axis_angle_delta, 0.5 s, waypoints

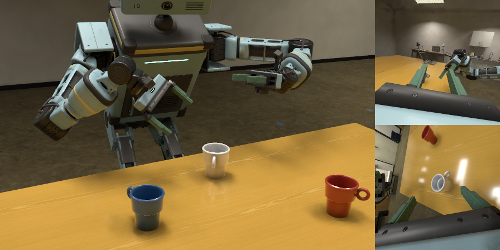R 557 -112 196, 34 69 -64, 40 -72 -56, 110. L 554 104 289, 28 -94 18, -95 -29 -9, 50. Camera 1703 -601 621, -86 39 -34, 41 91 2

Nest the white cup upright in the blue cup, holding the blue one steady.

right position: -0.1 11.0 -4.4; rotation: -0.88 0.09 -0.47 33.7
left position: 4.6 3.0 -9.6; rotation: 0.51 0.31 -0.80 18.9
